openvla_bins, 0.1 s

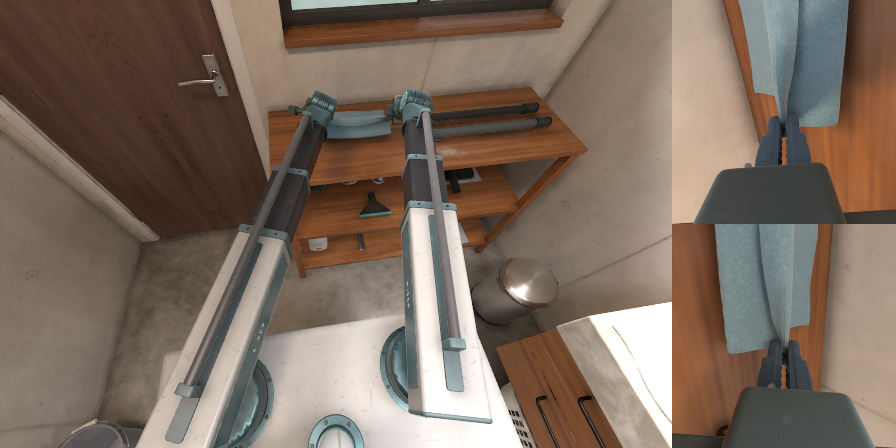R 187 -380 964, -10 -24 97, 0 -97 -24, 4. L -63 -365 957, -11 -22 97, 3 97 23, 4. Camera 1557, 0 -53 -85

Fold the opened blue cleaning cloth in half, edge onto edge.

127 120 140 120 130 127 0 127 119 140 120 129 127 0
